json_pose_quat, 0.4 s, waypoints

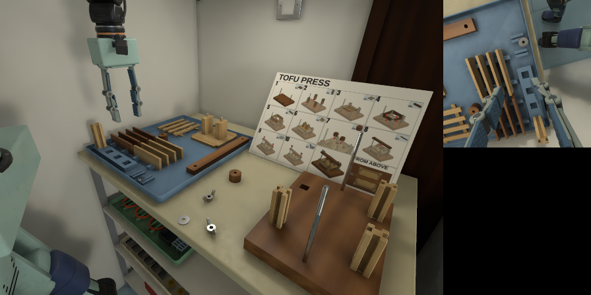R 295 253 187, 1 -1 -100, -93 -36 0, 50. Base. Camera 232 -384 382, 45 77 -46, 87 -49 2
{"arm": {"position": [0.295, 0.253, 0.187], "rotation": [0.001, 0.824, -0.566, 0.004], "gripper": 0.050}, "base": [0.000, 0.000, 0.000]}

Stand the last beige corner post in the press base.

{"arm": {"position": [0.220, 0.398, 0.171], "rotation": [-0.001, 0.824, -0.566, 0.000]}}
